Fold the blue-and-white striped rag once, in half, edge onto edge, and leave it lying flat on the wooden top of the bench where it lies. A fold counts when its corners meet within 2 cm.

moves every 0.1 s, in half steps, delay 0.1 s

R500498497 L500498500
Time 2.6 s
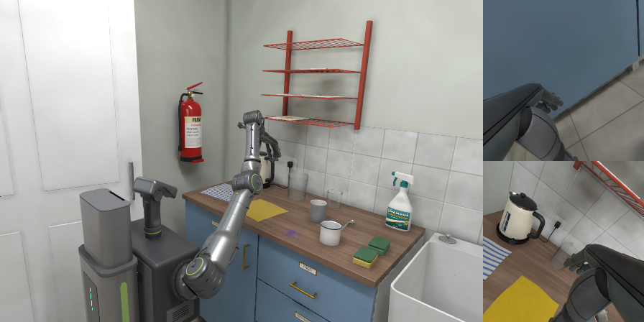C514 R530594632500600500570500571114t518487647i525624648m505625649r485625645l467623622e508603556 L427808609500600500429500429114t518513647i525376648m505376649r485375645l467377622e356765526

R500496497 L500496500
R499490496e500492500 L500490500e501492502
R499480496e501484502 L502480499e503482500
R499468496e503474500 L500468497e502470499
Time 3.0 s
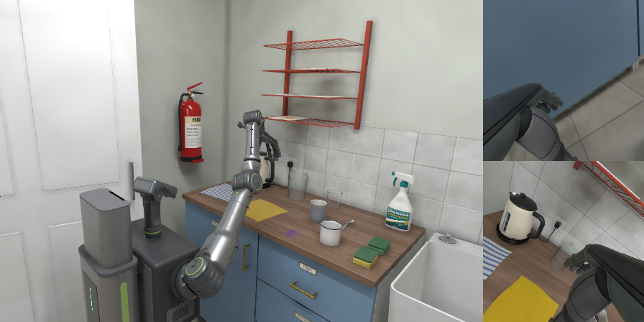C514 R530593632500600500570500571114t518487647i525624648m505625649r485625645l467623622e508602556 L427807610500600500430500429114t518513647i525376648m505376649r485375645l467377622e356764527

R500458497e501462502 L500458497e502460499
R500448497e500450500 L499448498e500452500
R499438496e496438498 L500440500e500446503
R499430496e491426492 L500430500e501444504
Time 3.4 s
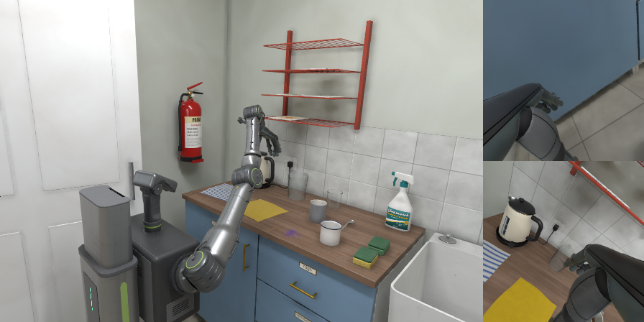C514 R530586632500600500570500571114t518487647i525624648m505625649r485625645l467623622e508594556 L427799609500600500430500429114t518513647i525376648m505376649r485375645l467377622e356757526

R499430496e491426492 L500430500e503444503
R500432497e492430494 L500432500e503444503
R500438497e499440498 L500438500e501444502
R502442496e500444500 L500442500e501442502
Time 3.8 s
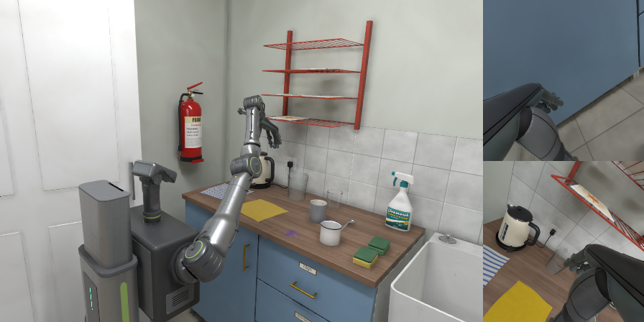C514 R530575632500600500570500571114t518487647i525624648m505625649r485625645l467623622e506582555 L427788610500600500430500429114t518513647i525376648m505376649r485375645l467377622e356747527

R502442496e500444500 L499442498e501444502
R499444496e501446502 L500444497e500444500
R499442496e500444500 L500442497e501444502
R499444496e501446502 L502444499e501444502
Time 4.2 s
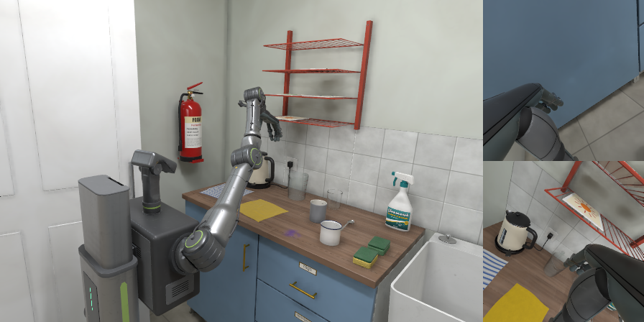C514 R530566631500600500570500571114t518487647i525624648m505625649r485625645l467623622e507573555 L427779609500600500430500429114t518513647i525376648m505376649r485375645l467377622e356738527

R500442497e500442500 L500442500e501444502
R500444497e501446502 L500444500e501444502
R500440497e500442500 L499440498e501444502
R499440496e499440498 L499440498e501444502
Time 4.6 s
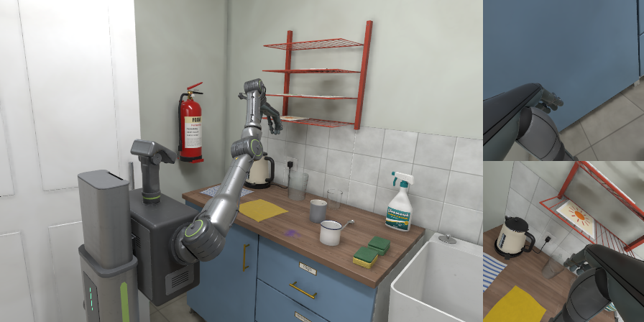C514 R530557632500600500570500571114t518487647i525624648m505625649r485625645l467623622e507564555 L427770610500600500430500429114t518513647i525376648m505376649r485375645l467377622e356729527

R501442494e500442500 L499440498e501444502
R501444494e503448500 L502444499e501446502
R501444494e501448502 L502444499e501446502
R500442497e500444500 L502444499e501446502
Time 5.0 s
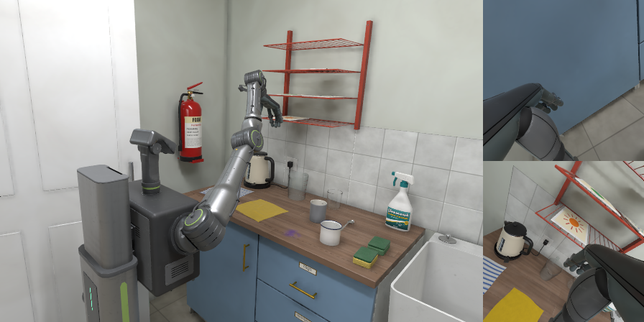C514 R530547631500600500570500571114t518487647i525624648m505625649r485625645l467623622e507555555 L427761609500600500430500429114t518513647i525376648m505376649r485375645l467377622e356720527

R499442496e500444500 L499442498e501444502
R499442496e501444502 L499442498e501444502
R499442496e501444502 L499442498e501444502
R500444497e501444502 L500442500e501444502
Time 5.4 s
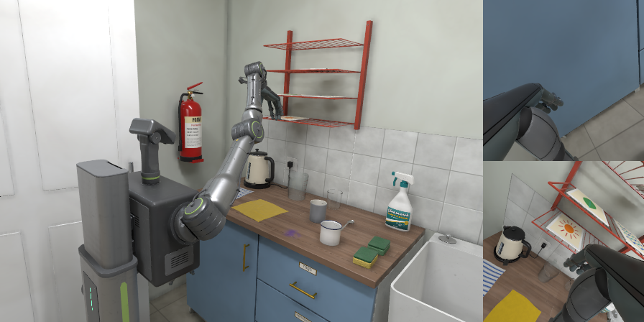C514 R530538631500600500570500571114t518487647i525624648m505625649r485625645l467623622e507546555 L427752609500600500430500429114t518513647i525376648m505376649r485375645l467377622e356710527

R500442497e500442500 L502442499e501444502
R499440496e499440498 L500440497e501444502
R499440496e500442500 L500440497e501444502
R501444494e504448502 L499444498e501444502
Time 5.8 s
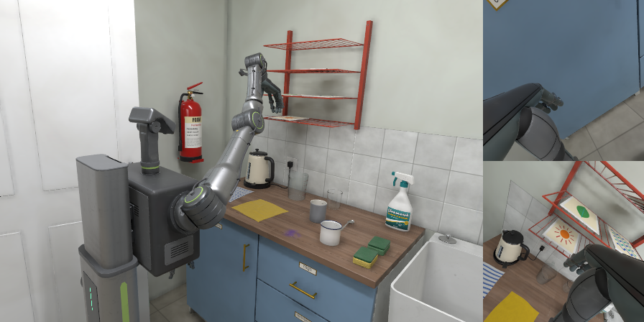C514 R530529632500600500570500571114t518487647i525624648m505625649r485625645l467623622e507537555 L427742609500600500430500429114t518513647i525376648m505376649r485375645l467377622e356701527

R501450494e511460507 L499450498e500444500
R502462496e512470508 L500460500e500450500
R500472497e508478506 L502470499e501464502
R499482496
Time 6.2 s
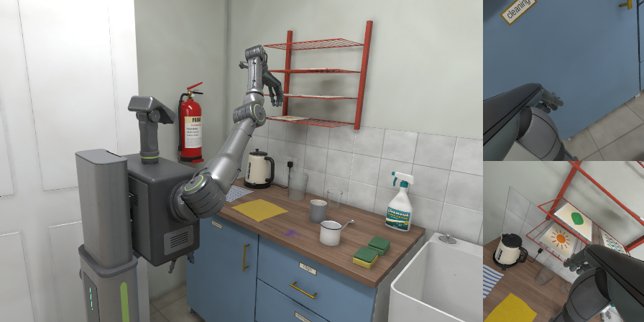C514 R531522632500600500570500571114t518487647i525624648m505625649r485625645l467623622e508531556 L427736610500600500430500429114t518513647i525376648m505376649r485375645l467377622e356693527

L500490497
hold
L499496498
hold
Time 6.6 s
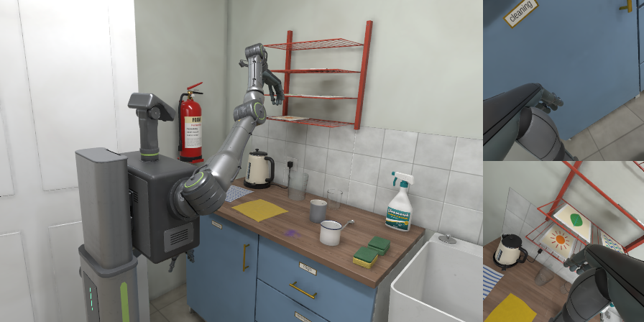C514 R530521632500600500570500571114t518487647i525624648m505625649r485625645l467623622e508530556 L427735609500600500430500429114t518513647i525376648m505376649r485375645l467377622e356692526

hold
hold
R499492496e500494500 L500492497e501494502
R499484496e500486500 L500482497e501486502
R499472496e500474500 L500472497e501476502
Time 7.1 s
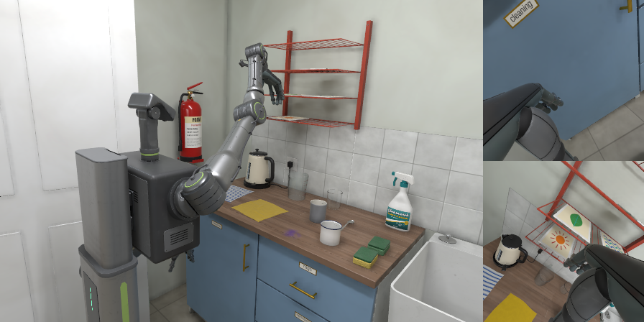C514 R530520632500600500570500571114t518487647i525624648m505625649r485625645l467623622e508529556 L427734609500600500429500429114t518513647i525376648m505376649r485375645l467377622e356691526

R501462494e500464500 L499462498e501466502
R501452494e500454500 L500452500e503456503
R501442494e497442497 L500442500e503448503
R499434496e492428494 L502432499e503446503
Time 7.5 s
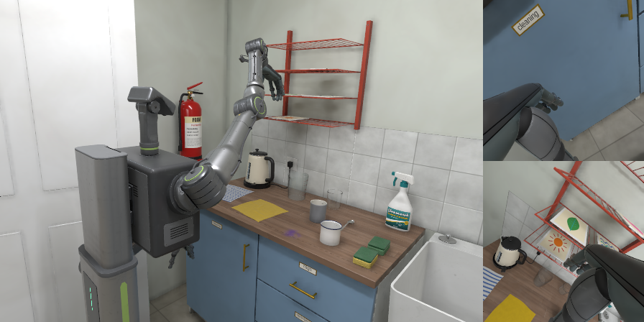C514 R530514632500600500570500571114t518487647i525624648m505625649r485625645l467623622e508522556 L427727610500600500430500429114t518513647i525376648m505376649r485375645l467377622e356684526

R499430496e488424492 L500430497e503446503
R499434496e492430494 L500434497e503446503
R501440494e499440498 L499440498e501446504
R502444496e500446500 L499444498e501446504
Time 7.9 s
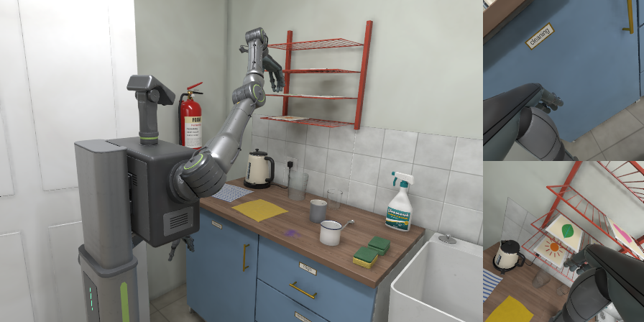C514 R530503632500600500570500571114t518487647i525624648m505625649r485625645l467623622e507511555 L427717609500600500430500429114t518513647i525376648m505376649r485375645l467377622e356675527

R502444496e500444500 L500444500e500446503
R500442497e499440498 L500442497e501446502
R499442496e500444500 L500442497e501444502
R498440494e500442500 L500440497e501444502
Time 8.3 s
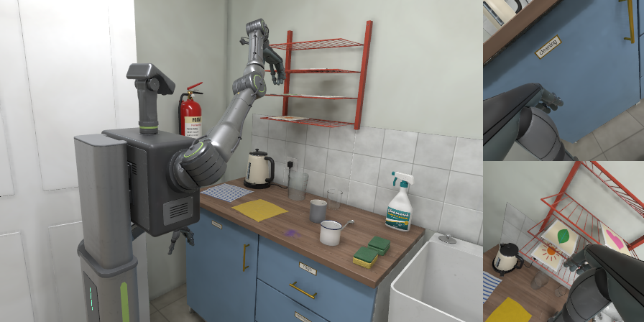C514 R531494632500600500570500571114t518487647i525624648m505625649r485625645l467623622e507502555 L427708610500600500430500429114t518513647i525376648m505376649r485375645l467377622e356666527

R499440493e500442500 L500440497e503444503
R501442494e500442500 L502442499e503444503
R501440494e499440498 L502440499e503444503
R501442494e501444502 L499442498e501444502
